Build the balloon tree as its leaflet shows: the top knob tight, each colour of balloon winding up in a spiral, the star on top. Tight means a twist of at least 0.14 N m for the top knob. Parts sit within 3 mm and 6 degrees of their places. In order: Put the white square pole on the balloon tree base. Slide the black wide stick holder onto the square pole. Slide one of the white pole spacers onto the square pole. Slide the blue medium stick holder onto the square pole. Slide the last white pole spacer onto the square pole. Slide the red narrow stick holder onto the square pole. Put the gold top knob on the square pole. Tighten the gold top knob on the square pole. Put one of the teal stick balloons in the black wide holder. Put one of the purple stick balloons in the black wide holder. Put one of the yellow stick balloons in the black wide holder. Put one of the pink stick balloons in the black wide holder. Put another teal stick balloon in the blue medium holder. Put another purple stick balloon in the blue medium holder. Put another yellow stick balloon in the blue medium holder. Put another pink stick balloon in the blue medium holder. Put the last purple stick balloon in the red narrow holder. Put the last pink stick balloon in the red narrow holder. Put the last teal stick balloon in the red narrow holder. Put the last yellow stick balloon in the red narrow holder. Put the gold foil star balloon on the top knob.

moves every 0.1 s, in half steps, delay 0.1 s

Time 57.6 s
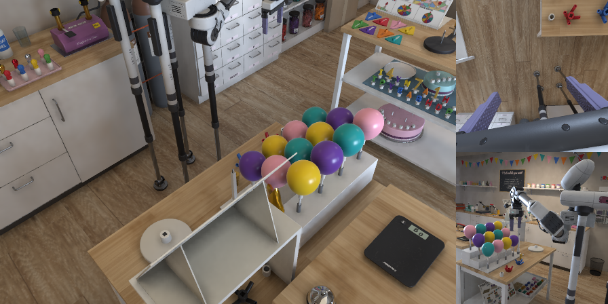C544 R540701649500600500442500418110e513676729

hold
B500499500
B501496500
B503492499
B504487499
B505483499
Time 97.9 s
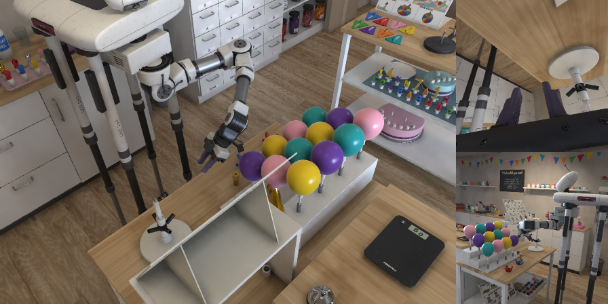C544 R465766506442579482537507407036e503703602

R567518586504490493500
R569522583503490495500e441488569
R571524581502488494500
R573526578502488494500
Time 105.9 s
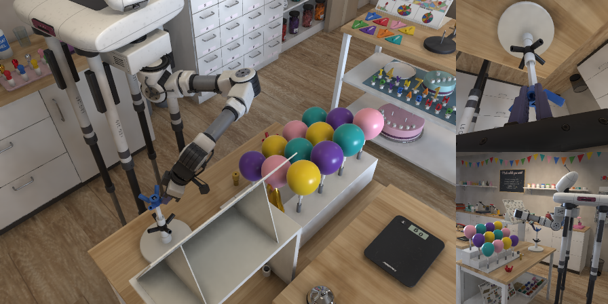C544 R439748449450587504493501400011e507690527

R502576501e503528495
R500570500
R500554500
R502538501
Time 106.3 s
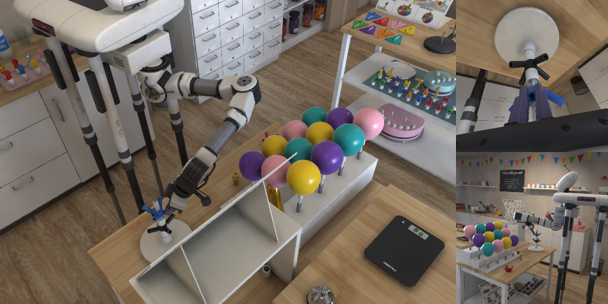C544 R438763449450587504493501400011e508696526

R502522501
hold
hold
R502504501501500498525
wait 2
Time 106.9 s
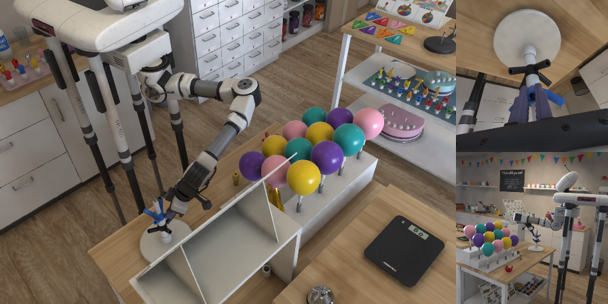C544 R439766449450587504493501400011e508699526

hold
hold
hold
R504490501
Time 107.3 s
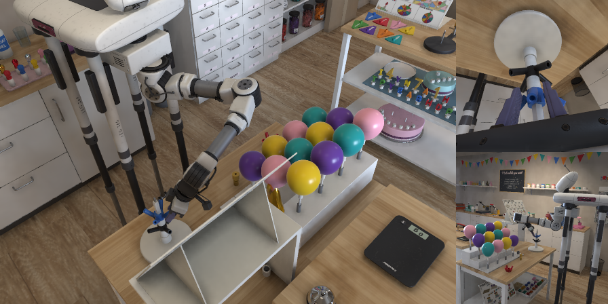C544 R439767450450587504493501400036e508699526

R514474497
R522460496
R524456497
R518466498
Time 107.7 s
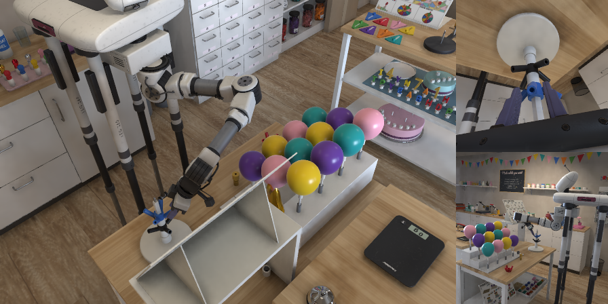C544 R442761449451587504493501400036e509697527

R510484499
hold
hold
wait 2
R500498500e499498502
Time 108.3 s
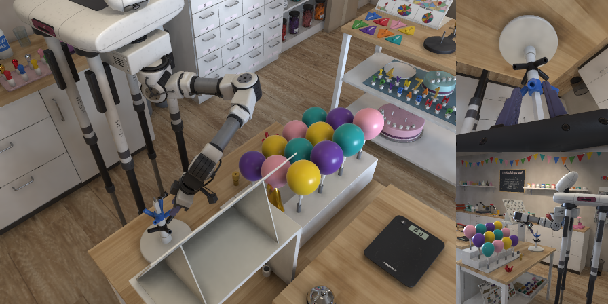C544 R444757449451587504493501400036e509695528

Re499502502
Re499508502
Re499510502
Re498514503
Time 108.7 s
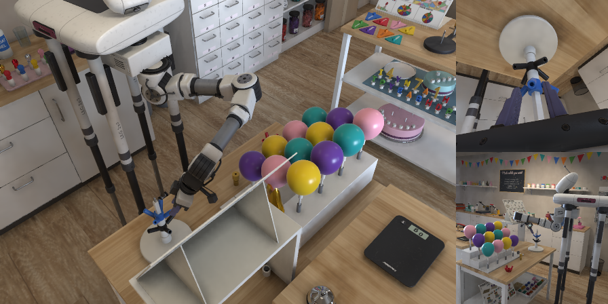C544 R444757449451587504493501400036e509696529

Re498516503
Re498520503
Re498520503
Re496522502
